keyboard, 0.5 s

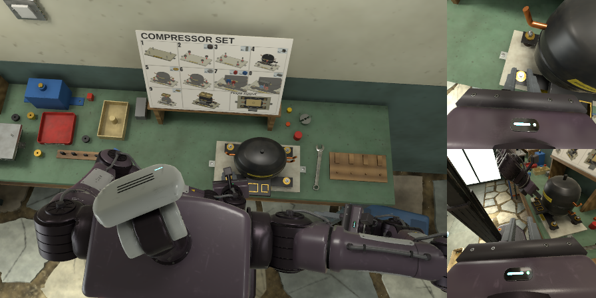R 274 1149 171, -88 40 23, 26 0 97, 24. L 18 1281 337, -6 75 65, 100 0 8, 21. Base. Camera 1339, 0 95 32, 100 0 0

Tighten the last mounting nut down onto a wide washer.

L> d1 q6
